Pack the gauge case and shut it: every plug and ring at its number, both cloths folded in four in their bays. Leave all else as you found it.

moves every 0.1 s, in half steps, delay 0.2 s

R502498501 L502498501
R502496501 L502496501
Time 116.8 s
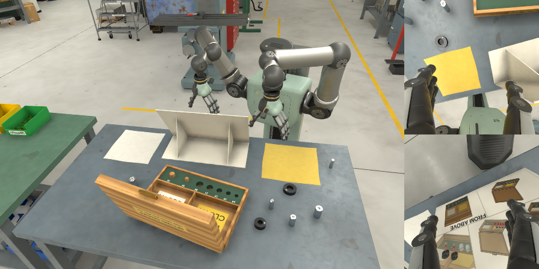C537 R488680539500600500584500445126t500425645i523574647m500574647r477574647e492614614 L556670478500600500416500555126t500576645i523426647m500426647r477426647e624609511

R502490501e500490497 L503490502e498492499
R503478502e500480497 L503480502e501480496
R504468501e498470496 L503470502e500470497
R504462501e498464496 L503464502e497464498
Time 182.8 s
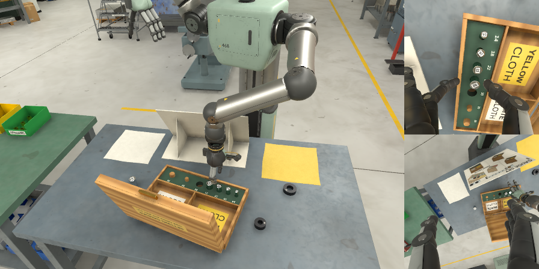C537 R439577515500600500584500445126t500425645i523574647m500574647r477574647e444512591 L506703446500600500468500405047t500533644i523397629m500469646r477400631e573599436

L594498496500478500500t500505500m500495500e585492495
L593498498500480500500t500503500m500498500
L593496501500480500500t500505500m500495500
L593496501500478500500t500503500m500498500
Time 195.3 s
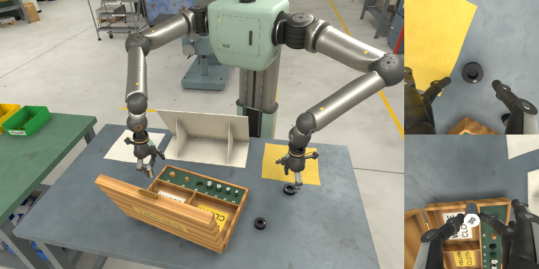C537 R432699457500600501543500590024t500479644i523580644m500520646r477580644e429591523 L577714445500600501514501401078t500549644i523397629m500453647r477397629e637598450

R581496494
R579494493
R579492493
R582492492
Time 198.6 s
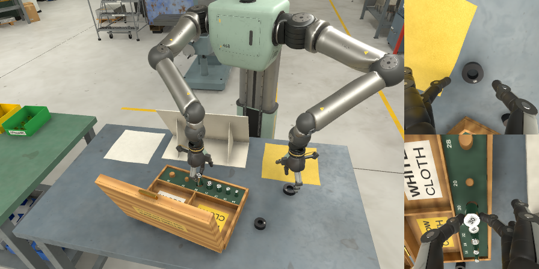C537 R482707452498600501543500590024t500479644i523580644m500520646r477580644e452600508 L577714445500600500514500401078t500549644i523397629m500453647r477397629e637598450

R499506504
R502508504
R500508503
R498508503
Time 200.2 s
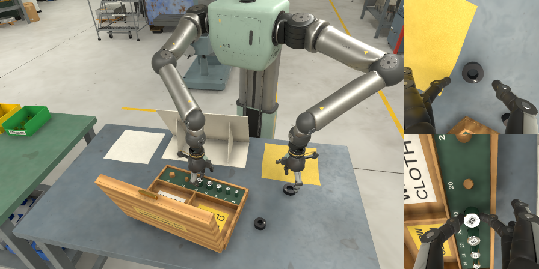C537 R482715452498600501543500590023t500479644i523580644m500520646r477580644e454605508 L577714445500600500514500401078t500549644i523397629m500453647r477397629e637598450

hold
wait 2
R499498504t500515494i500499500m500476490r500499500
Rt500505499m500491498
Rt500499500i500501500m500500501r500501500
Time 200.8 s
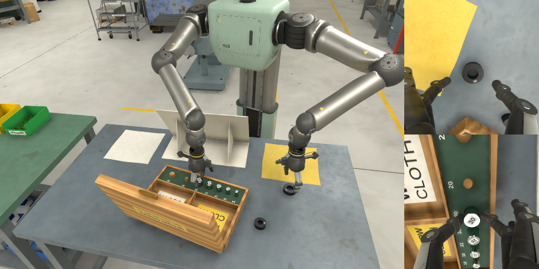C537 R482715452498600501543500590024t500479644i523580645m500520646r477580645e454605508 L577714445500600500514500401078t500549644i523397629m500453647r477397629e637598450

Ri500501500m500501500r500501500
hold
Rt500500499m500501499
Rt500498499m500503499
Rt500494500i500507496m500506500r500507496
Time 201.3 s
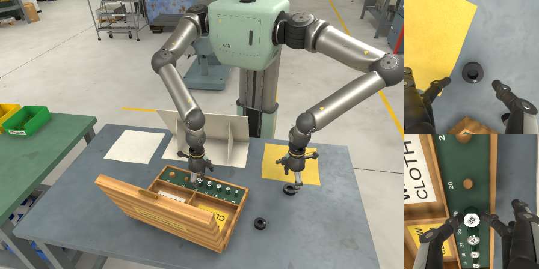C537 R482715452498600501543500590028t500477645i523580645m500522647r477580645e454605508 L577714445500600500514500401078t500549644i523397629m500453647r477397629e637598450

Rt500493500i500513492r500513492
Rt500496500i500517489r500517489
R499494502t500498501i500513491r500513491
R499476502t500499501i500509493m500501500r500509493
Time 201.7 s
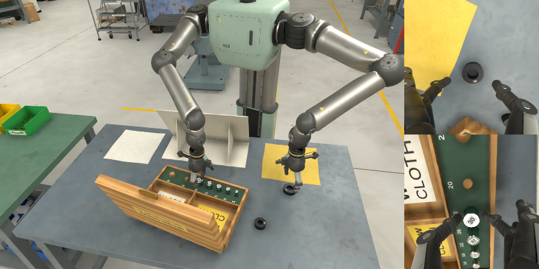C537 R482715452498600501543500590039t500471644i523592638m500528647r477592638e454605508 L577714445500600500514500401078t500549644i523397629m500453647r477397629e637598450

R498456503t500498500i500506495m500502500r500506495
R488432506t500498500
R476418512
R458418517m500501500
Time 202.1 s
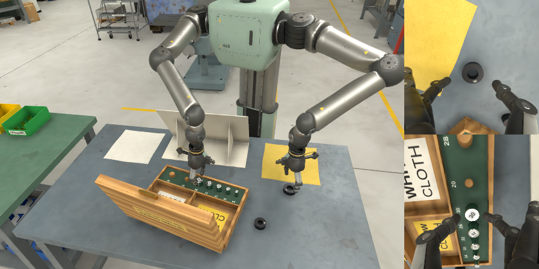C537 R481707452498600501543500590042t500469645i523602630m500529647r477602630e450599509 L577714445500600501514501401078t500549644i523397629m500453647r477397629e637598450

R444426523t500498500m500502500
R438430524
R438430524500500497500e452446532 Le497500498
R436428523e458442534
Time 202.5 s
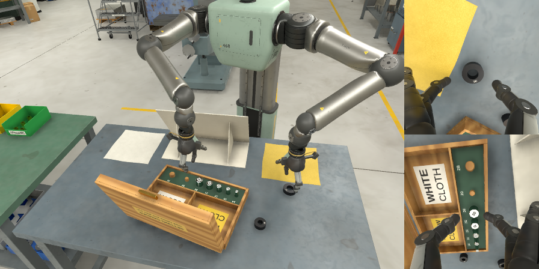C537 R470690456498600501543500590045t500468645i523602629m500531647r477602629e439588515 L577714445500600500514500401078t500549644i523397629m500453647r477397629e637598450

R438430524t500499500m500501500e461442536
R435430525e466446537
R434432526500500500500t500499500e466454540
R436436528e472448542
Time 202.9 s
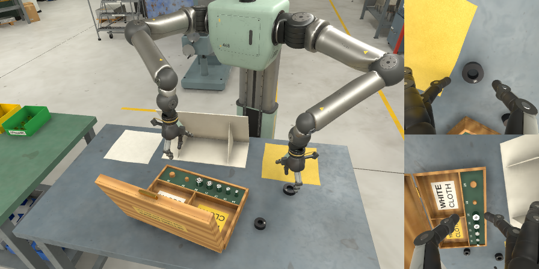C537 R458677460499600500543500590047t500467645i523602629m500532647r477602629e431578521 L577714445500600501514501401078t500549644i523397629m500453647r477397629e636597450

R435440532t500499500m500501500e477444542
R439438537t500499500e476452547
R440436543498500499500e471460553
R442444549e473466557
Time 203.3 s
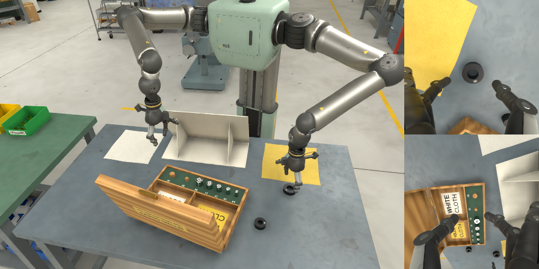C537 R444663466499600500543500590048t500466645i523602629m500532647r477602629e424567531 L577714445500600500514500401078t500549644i523397629m500453647r477397629e637598450

R446446555e482454556
R450450560e483456557
R449450564
R451458571
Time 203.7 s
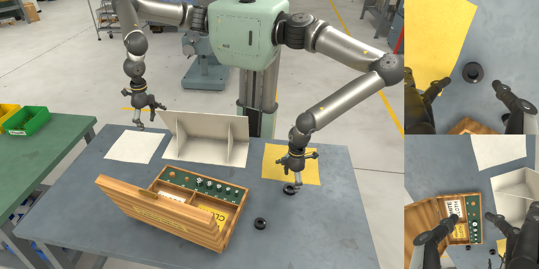C537 R432651476500600499543501590049t500466645i523602629m500533647r477602629e418557545 L577714445500600500514500401078t500549644i523397629m500453647r477397629e637598450

R455462573
R457464577e489478571
R460464580e497470572
R465464573e498480565
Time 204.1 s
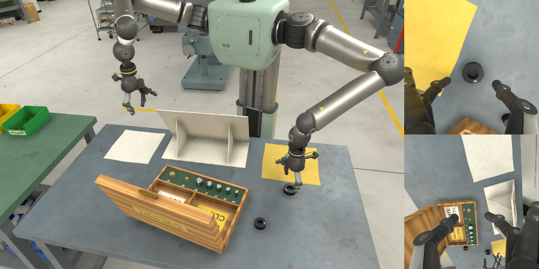C537 R422642491500600499543501590049t500466645i523602629m500533647r477602629e412552561 L577714445500600501514500401078t500549644i523397629m500453647r477397629e637597450

R468470561
R476480544
R482486532503500500500
R491492516
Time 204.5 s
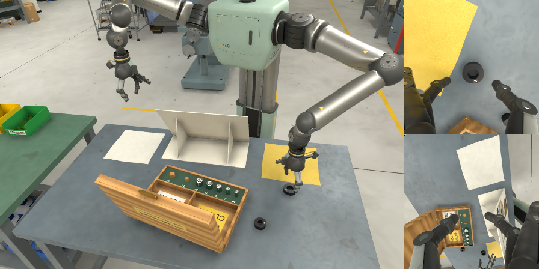C537 R414635505500600499543501590049t500466645i523602629m500533647r477602629e411548577 L577714445500600500514500401078t500549644i523397629m500453647r477397629e637598450

R498498506
hold
hold
hold
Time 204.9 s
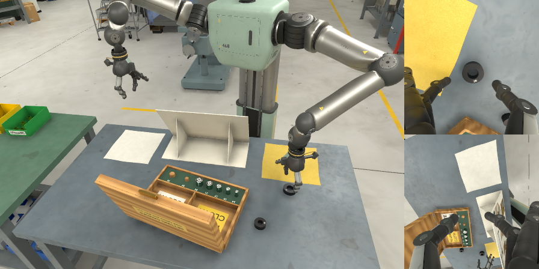C537 R412634508500600500543500590049t500466645i523602629m500533647r477602629e411548581 L577714445500600500514500401078t500549644i523397629m500453647r477397629e637598450

hold
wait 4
R503498502 L502504501t500500501m500501500
L500512500t500497500m500502500
L500518500m500504500
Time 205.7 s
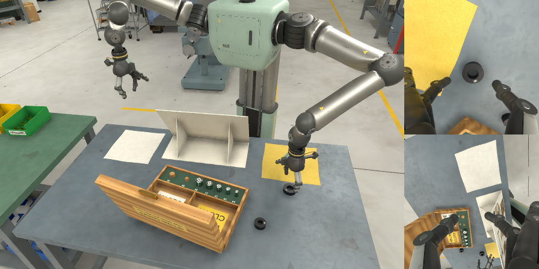C537 R412634508500600500543500590049t500466645i523602629m500533647r477602629e411548581 L577714445500600500514500401078t500549644i523397629m500453647r477397629e637598450

L501522498t500491500i500504504m500511500r500504503
L501524498t500499500i500501500m500502500r500499500
L500522500t500498500i500500499m500501500r500499499
L500520500i500498498m500499500
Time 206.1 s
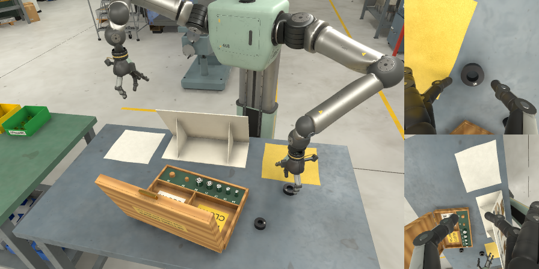C537 R413634508500600500543500590049t500466645i523602629m500533647r477602629e411548581 L577718445500600501514501401070t500545645i523398629m500457647r477399630e635599449

L500518500t500499500
L499514502t500497500i500500501m500505500r500500501
L500508503t500499500i500500501m500501500r500499500
hold
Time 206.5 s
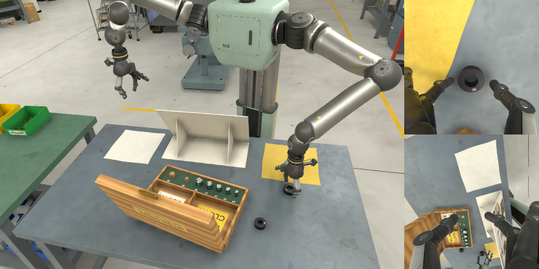C537 R413634508500600500543500590049t500466645i523602629m500533647r477602629e411548581 L577723444500600501514501401067t500544645i523397629m500459647r477398629e633602448

Lm500498500
Lt500498500m500502500
Lt500495500m500505500
hold
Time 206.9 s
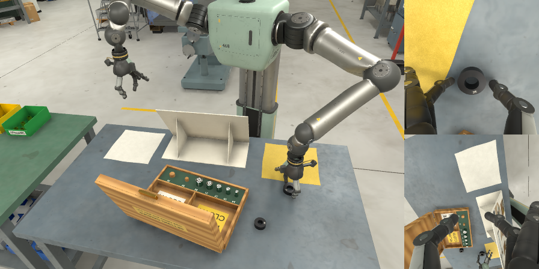C537 R412634508500600500543500590049t500466645i523602629m500533647r477602629e411548581 L577724444500600500514500401065t500543645i523399631m500460647r477397629e633602448

Lt500495500i500498498m500505500
Lt500495500m500505500
Lt500495500m500505500
Lt500495500m500505500
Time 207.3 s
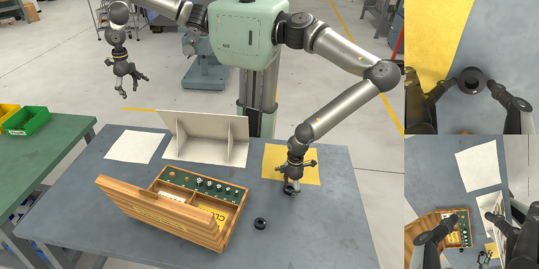C537 R412634508500600500543500590049t500466645i523602629m500533647r477602629e411548581 L577724444500600500514500401054t500537645i523400631m500466647r477397629e633602448

Lt500495500m500499500
Li500498498m500507499r500501501
Lt500489498i500501501m500519496r500504504
Lt500483495i500504503m500530490r500506505
Lt500481495i500506505m500530490r500507506
Lt500479494i500507505m500531489r500508506
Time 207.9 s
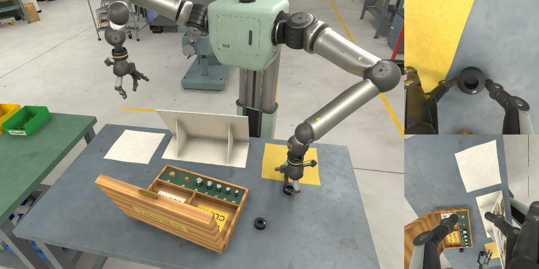C537 R412634508500600500543500590049t500466645i523602629m500533647r477602629e411548581 L577724444500600500514500401047t500534645i523401632m500469647r477399631e633602448

Li500507505r500505504
Li500506504r500504503
Li500506504r500504503
Li500505503r500502501
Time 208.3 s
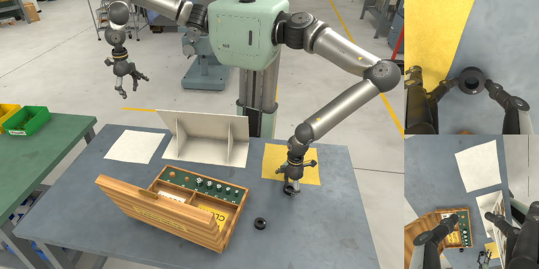C537 R413634508500600500543500590049t500466645i523602629m500533647r477602629e411548581 L577724444500600500514500401046t500533645i523408638m500469646r477408638e633602448

hold
Li500503502
L500496500
L502480501
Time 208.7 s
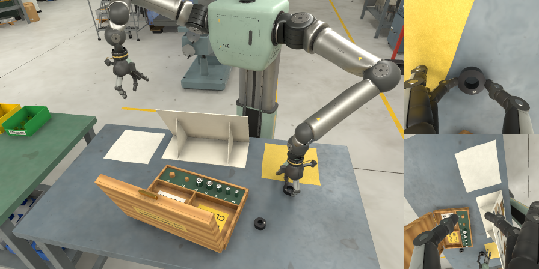C537 R413634508500600500543500590049t500466645i523602629m500533647r477602629e411548581 L577724444500600500514500401046t500533645i523414642m500469646r477413642e633602448

L500460500
L493442503498500499500i500499499r500496497
L483432503
L460444498
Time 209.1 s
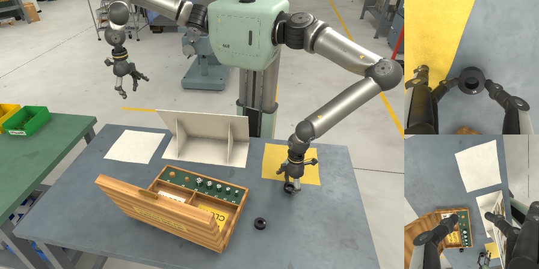C537 R413634508500600500543500590049t500466645i523602629m500533647r477602629e411548581 L577720444500600500514500401046t500533645i523416643m500469646r477415643e635600449

L437466494i500502501e449494468
L425480495e432500461
L425486495e430504464
L426490496e429506469
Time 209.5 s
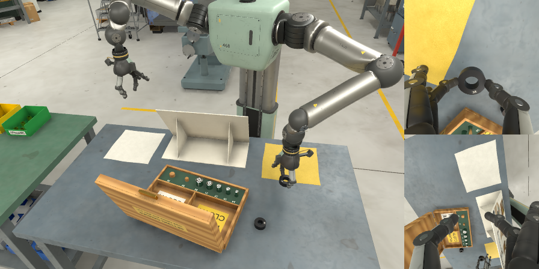C537 R413634508500600500543500590049t500466645i523602629m500533647r477602629e411548581 L569709444500600500514500401046t500533645i523415642m500469646r477416643e631598446

L426490496e428504473
R502498504 L428492497i500502501r500495497e426506476
L426490496e426506479
L423488494e426504483
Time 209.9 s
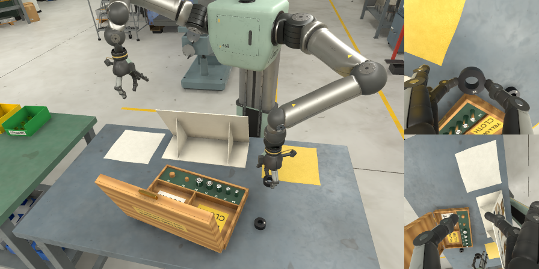C537 R412634508500600500543500590049t500466645i523602629m500533647r477602629e411548581 L552707442501600500514500401046t500533645i523417643m500469646r477416643e616598439

L423490494e423502487
L425490495
L428492497
L428490505499500502500
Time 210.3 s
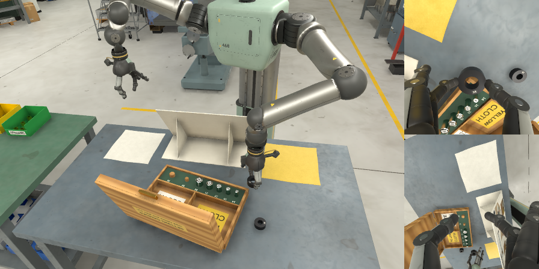C537 R412634508500600500543500590049t500466645i523602629m500533647r477602629e411548581 L535706441501600500514500401046t500533645i523419644m500469646r477412641e599599436

L426492511
L426494513
L425496515
L427496519
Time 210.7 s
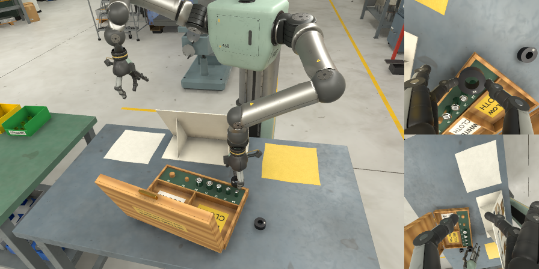C537 R412634508500600500543500590049t500466645i523602629m500533647r477602629e411548581 L517705441500600500514500401046t500533645i523419644m500469646r477411640e580601435

L428494522
L431496527
L433498531e426502521
L434500534e425502525
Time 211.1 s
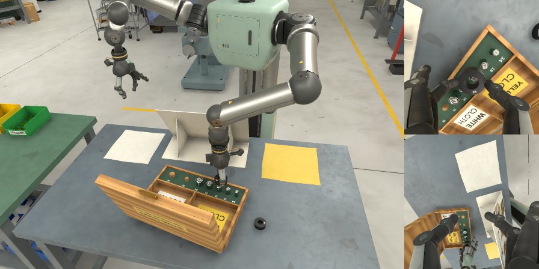C537 R412634508500600500543500590049t500466645i523602629m500533647r477602629e411548581 L502704444501600500514500401046t500533645i523419644m500469646r477411640e569602437

L432498532
L432498532
L434500534
L434500534
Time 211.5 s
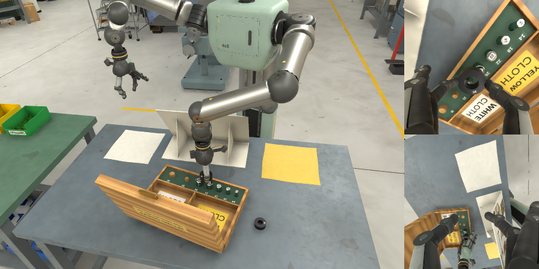C537 R412634508500600500543500590049t500466645i523602629m500533647r477602629e411548581 L485705452501600500514500401046t500533645i523419644m500469646r477411640e549604444

L435498532
L435498532
L436498530
L433498531
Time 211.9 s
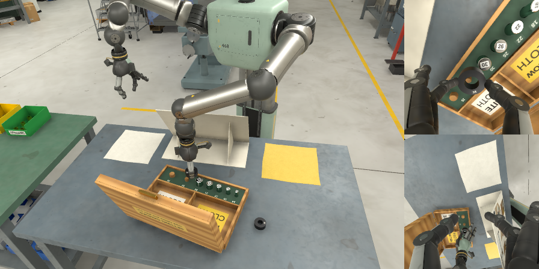C537 R412634508500600500543500590049t500466645i523602629m500533647r477602629e411548581 L472705458501600500514500401046t500533645i523419644m500469646r477411640e538605451

L435498532
L447508526
L463520517
L483524507
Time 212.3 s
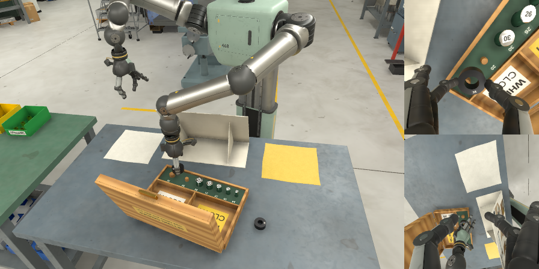C537 R412634508500600500543500590049t500466645i523602629m500533647r477602629e411548581 L455706466501600500514500401046t500533645i523419644m500469646r477411640e521606468

L496518502
L506510499
hold
hold
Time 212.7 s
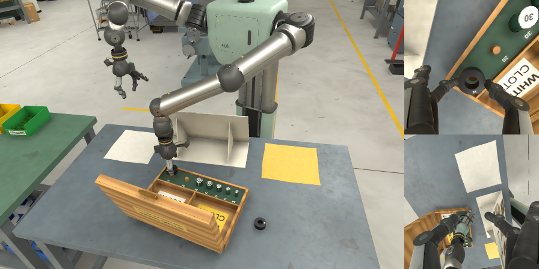C537 R412634508500600500543500590049t500466645i523602629m500533647r477602629e411548581 L451711467501600500514500401046t500533645i523419644m500469646r477411640e518609474

hold
hold
hold
hold
